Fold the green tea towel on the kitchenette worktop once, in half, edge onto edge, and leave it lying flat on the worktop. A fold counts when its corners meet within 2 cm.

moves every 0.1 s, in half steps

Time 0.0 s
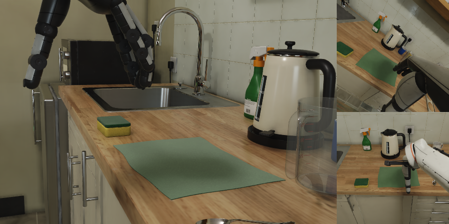C512 R471519399497600498593504537136t521485675i530648677m506649678r482650673l460647646e363437317

R501504504
Ri499500500m500497500
R502502502i497500500m500473498r500485502l500497502
R502502502i494500500m501437479r501441491l502469509
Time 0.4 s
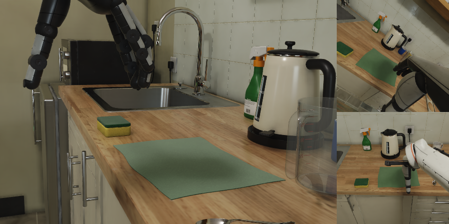C512 R471519399497600498593504537134t521485675i528648677m506632677r482641674l460645647e363437317

Ri493500499m502423446r502416458l509424494
Rm503444439r503428424l511413455
Rm502476456r501466433l506444432
Rm501495483r501493469l502484451
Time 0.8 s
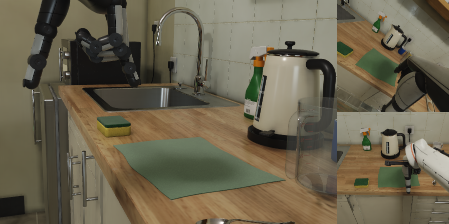C512 R471519399497600498593504537097t521484675i522643678m509562613r485556599l470553597e363437317

Rm500498491r501500496l501501481
Ri499501500m500500493r501501496l501501494
R516514522500502502500t500506501i499496500l501501494
R537532549497502504500t500511501i500490500l500501496
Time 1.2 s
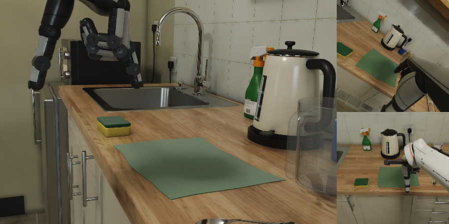C512 R473520402496600498593505536092t521488676i521640678m509562606r486557594l470555585e365437319

R550550564497504505500t500513501i500488500
R550554564499504504500t500513500i500489500
R547558557499504504500t500513500i500488500
R546564553499504504500t500513500i500488500
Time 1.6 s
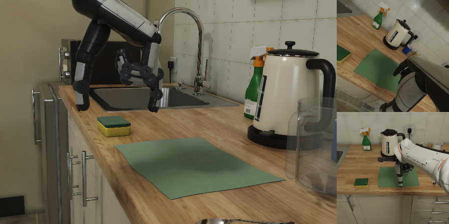C512 R484533414491599495594510533067t522505676i521624678m509562605r486557594l470555585e381437333

R541574547500504502500t500513500i500489500
R536580542500504502500t500512500i500488500
R526572530502504502500t500511500i500488500
R517554516502504500500t500510500i500488500
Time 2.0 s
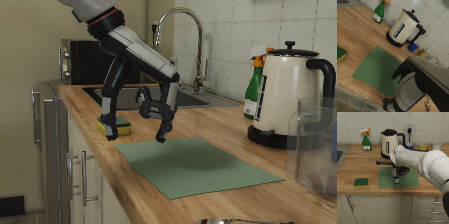C512 R491548421487599495594514530045t522520677i521609678m509562605r486557594l470555585e394442344

R509530504t500510500i500488500
R504514503500500498500t500509500i500495500
R502504502t500510500i500495500
Rt500503500i500493499m500500499r500500499l500500499
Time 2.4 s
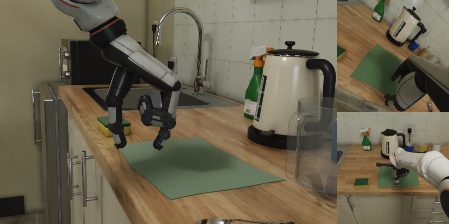C512 R491550421488599495595513530029t522531677i522601678m509562605r486557594l470555585e396442346

Rt501514497i502480496m500500496r500501496l501501497
Rt500502500i500499500m500500501r500500501l501500500
Rt500510499i500494499m500500499r500500499l501500499
R503504507t499495502i498510502m500500503r500500502l500499502
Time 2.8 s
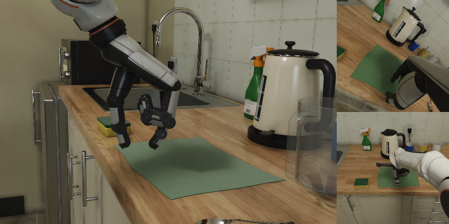C512 R491550421488599495595513530017t522539676i522592677m509562604r486557593l470556584e396442345

R503506507i499506501r500500501
Rl500500501
R502504502t500498500
hold
R502506502
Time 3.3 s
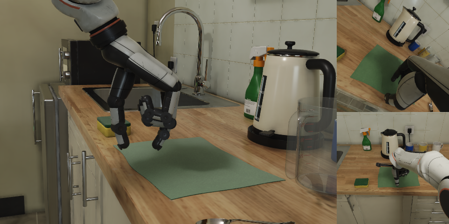C512 R491551422488599495595513530025t521534677i522599678m509562606r486557594l470555585e396443346

R500522502
R498540500
R498542502
R497532504
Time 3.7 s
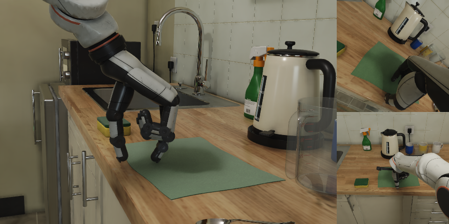C512 R491557421488599495595513530025t521534677i522599678m509562606r486557594l470555585e398443347

R487518503500504498500
R469512504501506496500
R448512505501508494500
R440514506502510492500
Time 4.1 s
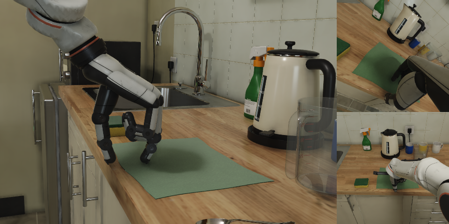C512 R483558422493600498597507525026t521534677i521601678m509562606r486557594l470555585e393442346

R449514502501506486500
R460516494502502480500
R469518491505500478500i500498499
R475518493505500478500
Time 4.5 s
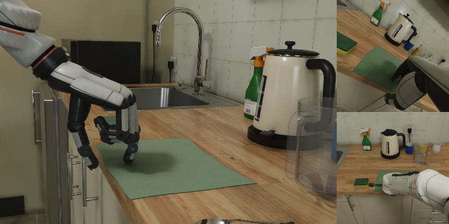C512 R476559421509600501597491523026t521534677i522600678m509562606r486557594l470555585e386439342

R477520495505500477500
R481520494505500475500i499498500
R481520494506500473500
R485520495506500471500i500497500
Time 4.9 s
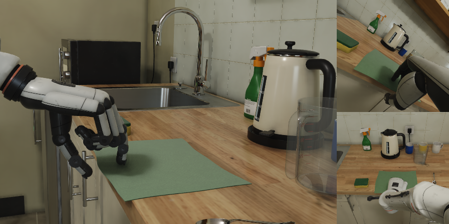C512 R473561419530595505593469522026t521534677i521601678m509562606r486557594l470555585e384439342

R486522497507500469500i500496500
R490522500507500467500
R493520503507500467500
R497518504508500471500i500495499
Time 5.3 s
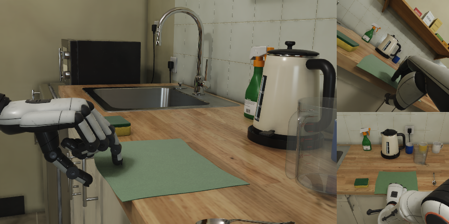C512 R471563419553584510582446520026t521534677i521601678m509562605r486557594l470555585e386442352

R500512502508500473500i501495499
R500508502505500478500
hold
Ri500499500
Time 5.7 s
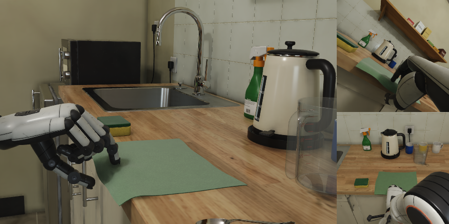C512 R471563419562577513575436518024t521534677i522597678m509562605r486557594l470555585e389446361

Ri499500500
Ri499502500
hold
hold
R511502504t500499500i500502500
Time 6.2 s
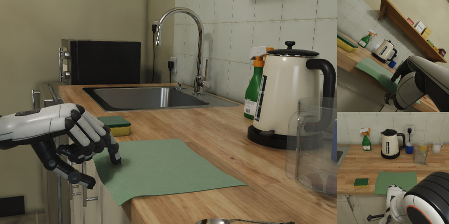C512 R471563419562577513575436518025t521534677i521599678m509562606r486557594l470555585e389446361

R523502509t500496500i500505500
R527504510
R525504507
R517492506
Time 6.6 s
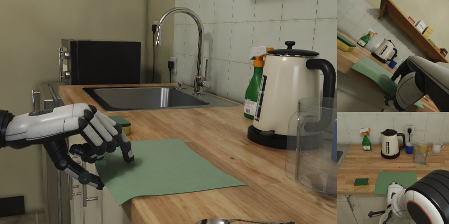C512 R477563420562577512575437518031t521530677i521604678m509562606r486557594l470555585e391447361

R507482506
R501476504
R502478502
R501488504
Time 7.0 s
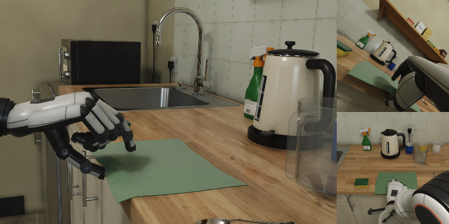C512 R477558420562577513575436518032t521530677i521604678m509562606r486557594l470555585e389444357

hold
R502502502
hold
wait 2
R496506501t500505500i500498500
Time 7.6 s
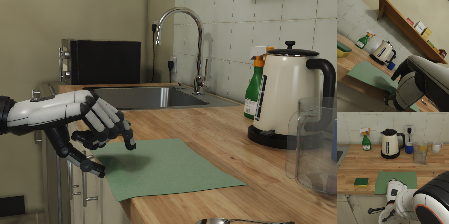C512 R477557420562577513575436518032t521530677i521604678m509562606r486557594l470555585e389444356

R490506500t500507500i500496500
R487506501
R489508502t500505500i500496500
R489510502t500504500i500496500
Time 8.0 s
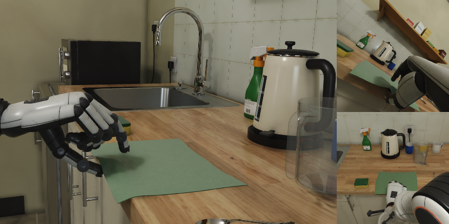C512 R474558420563577513575436518023t521537677i522600678m509562605r486557594l470555585e388444357

R490508500t500504500i500496500
R492506500t500504500i500496500
R496504501t500504500i499496500
Rt500504500i499496500
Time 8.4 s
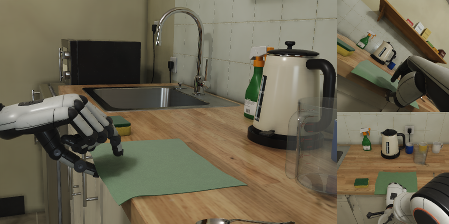C512 R473559419563577513575436518016t521541677i522596678m509562605r486557594l470555585e388444357

R503498505500500502500t500504500i500496500
R511486506498500512500t500504500i500495500
R519472508494498521500t500504500i500495500
R529460510491496531500t500504500i500495500
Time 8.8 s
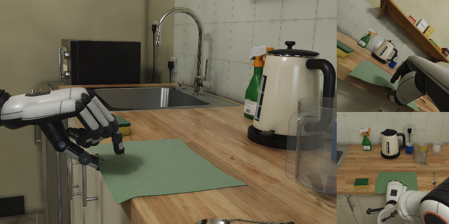C512 R474556420556582511580443520009t522546677i522591678m509562605r486557594l470555585e386441350

R538454512491496535500t500504500i501495500
R538454514491494531500t500505500i501495500
R535456518492494527500t499505500i500495500
R535460518493496525500t500505500i500495500
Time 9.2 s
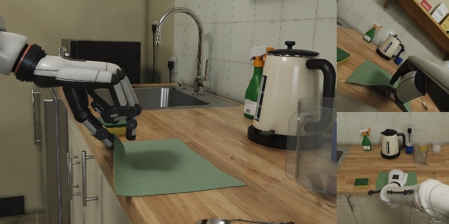C512 R481548422537592508589462525002t522551677i523586678m509562606r486557594l470555585e382438338

R535468518493496523500t500505500i500495500
R534476515494496519500t500505500i500495500
R534480513494496517500t500505500i501495500
R526484512497496514500t500505500i501494500
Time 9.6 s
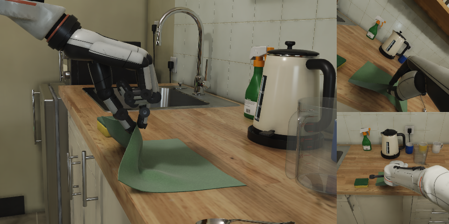C512 R488541425519598504593480530000t521557677i523579679m509562606r486557594l470555585e385439339

R513494507t500505500i501494500
Rt500507499i501493499
Ri501491498
Rt502519494i503482494m500500498r500500498l500500498
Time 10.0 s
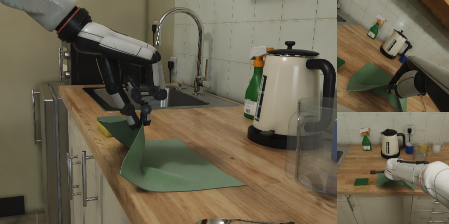C512 R490540426517599504594483531000t521557678i523578680m509562606r486557594l470555585e385439339

Rt503533487i506468487m500499495r500500496l501500496
Rt505544480i508457479r500500496l501501496
Rm500500495r500500496l501501496
Rm500500495r500500496l501501496
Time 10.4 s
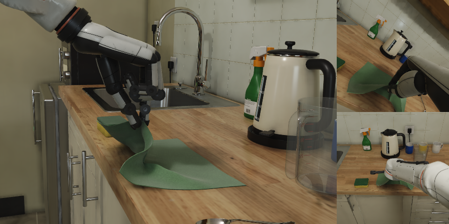C512 R490540426517599504594483531000t520560677i523575679m509561600r486557589l470556580e385439339

Rr500501496
Rm500500496r500501496l500501497
Rm500500496r500501496l500501497
Rm500500496r500501496l500501497
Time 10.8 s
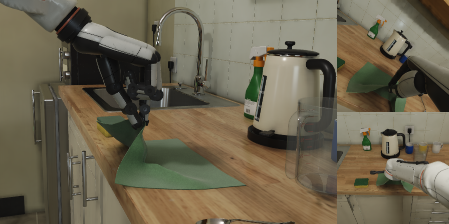C512 R489540426517599504594483531000t517561677i524575679m509561595r486558584l470558576e385439339

Rm500500496r499501496l500501497
R511498506499500504500m500501497r499501497l500501497
R532488513496498511500t511540481r499502498l500501498
R549486520492498519500m500502498
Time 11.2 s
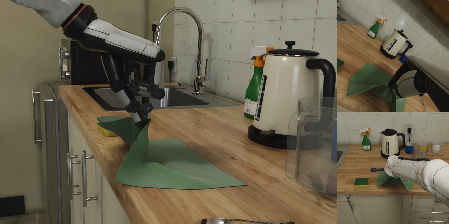C512 R492539427513599503594487532000t514561676i524573678m509562591r486559580l469559573e387439341

R558496524492498521500r500502499
R562508525494496521500r500502499
R565518524494496521500m500501499
R563526523494498519500
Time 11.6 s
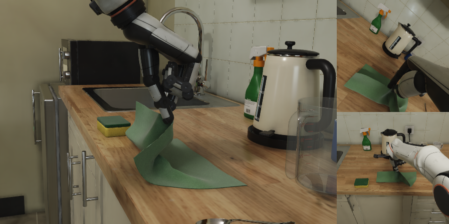C512 R503539430498600497594503534000t509566674i525566676m509564589r486561579l469559572e401446350

R559538522494498519500t514527488i503482490
R555546520494498517500
R548552516495498515500
R536552514496498511500t514527488i504480488
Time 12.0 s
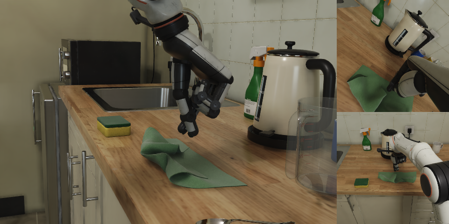C512 R515549435481598491591521535000t510573671i527556672m509566589r486561579l469559572e417457360

R523546509498498508500t511487505i497517506m500498503r500499502l501499502
R514534503499500504500m500497508r500498507l501498506
R506518501m500496511r500497509l501497508
Rt512504499i499501500
